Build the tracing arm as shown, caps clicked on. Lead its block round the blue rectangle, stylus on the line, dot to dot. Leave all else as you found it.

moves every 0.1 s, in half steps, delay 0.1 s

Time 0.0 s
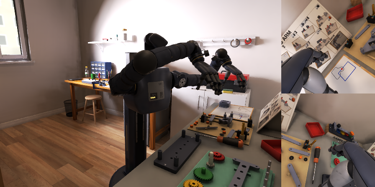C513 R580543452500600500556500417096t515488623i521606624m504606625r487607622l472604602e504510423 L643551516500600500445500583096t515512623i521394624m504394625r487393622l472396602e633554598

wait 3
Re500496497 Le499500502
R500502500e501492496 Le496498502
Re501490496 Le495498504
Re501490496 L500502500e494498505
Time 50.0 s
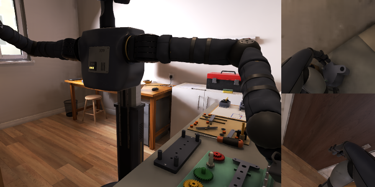C513 R330520427500600500447500415096t515488623i521606624m504606625r487607622l472604602e339495526 L582587313500600500418500557066t515494624i524413626m506413626r490460566l479460559e584502396

hold
Lt500494500i500504500m500505500
hold
Lm500505500
Lt500495500i500504500m500505500
Lt500496500i500504500m500505500
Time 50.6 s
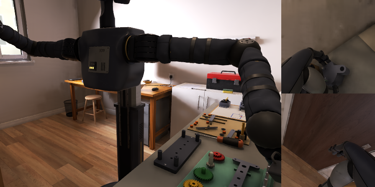C513 R330520427500600500447500415096t515488623i521606624m504606625r487607622l472604602e339495526 L582587313500600500418500557056t515488624i523416626m506418626r490460566l479460559e584502396

Lt500496500i500504500m500505500
Lt500496500i500505500m500506500
Lt500501500i500505500m500501500
Li500505500
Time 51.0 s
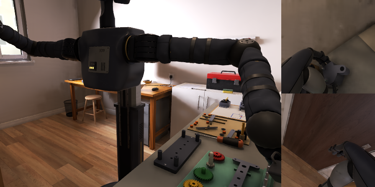C513 R330520427500600500447500415096t515488623i521606624m504606625r487607622l472604602e339495526 L582587313500600500418500557048t515485624i523421626m506422626r490460566l479460559e584502396

Li500502500
Lt500491499i500503499m500505498r500500499
Lt501483498i500505499m500508498r500500497l500500498
Lt501479496i499508498m500510497
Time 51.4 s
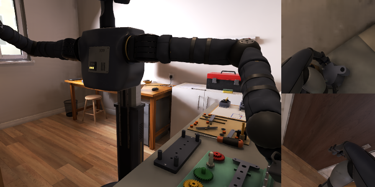C513 R330520427500600500447500415096t515488623i521606624m504606625r487607622l472604602e339495526 L582587313500600500418500557048t515486624i524424626m506423625r490460566l479460559e584502396

L500494500t501480497r500500497l501500497
L498482499i499510499m500511498r500500497
L497466500l501499498
L496450502r500500497l500500498
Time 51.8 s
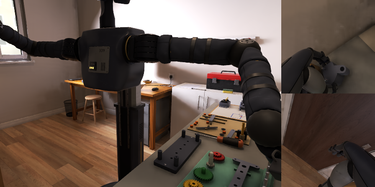C513 R330520427500600500447500415096t515488623i521606624m504606625r487607622l472604602e339495526 L581585313500600500418500557045t515484624i524424625m507424625r490460562l479460556e584502397

L489432511500502500500
L477416530500506500500i499509498r500499497l500500498
L463416552500510500500e520512566
L454430570500514500500e518516572
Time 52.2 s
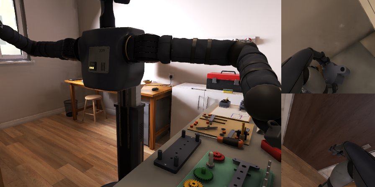C513 R330520427500600500447500415096t515488623i521606624m504606625r487607622l472604602e339495526 L578569317500600500420500560045t515484624i524425626m507425626r490460559l479460554e588503408

L449446579500516500500t502480496m499510497r500499498l500499498e515508572
L450456585502518501500e511508574
L452466582502518501500
L457476573502514501500r499499499l500499499
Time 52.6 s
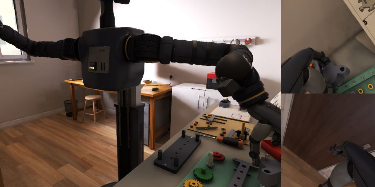C513 R330520427500600500447500415096t515488623i521606624m504606625r487607622l472604602e339495526 L568558332500600499427501568045t516484624i524425625m506425625r490459557l478459552e590505420

L463486558502512501500
L471496541502508501500
L482500524502506501500
L493502510
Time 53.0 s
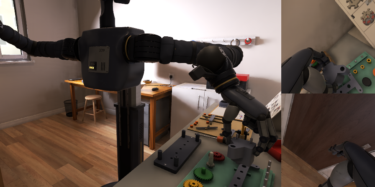C513 R330520428500600500447500415096t515488623i521606624m504606625r487607622l472604602e339495526 L560554345500600499433501574044t516484624i523425625m506425625r490458556l478458551e590504430

hold
hold
hold
Lt500481496r500499499 B497500500
B489500500
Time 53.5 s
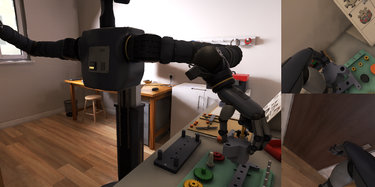C513 R330520427500600500447500415096t515488623i521606624m504606625r487607622l472604602e339495526 L559555347500600500434500575044t516484624i523425625m506425625r490458556l478458551e590504432

B478500500
B466500500
B456500499
B448500499
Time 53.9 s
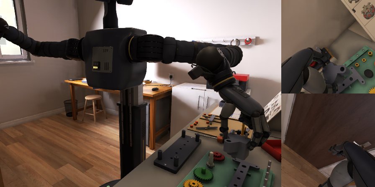C513 R335520434500600500447501415096t515488623i521606624m504606625r487607622l472604602e344495533 L563555354500600500434500575045t515484624i523425625m506425625r490457556l478458551e595504439

B442500499
B438500499
B437500499
B437500499
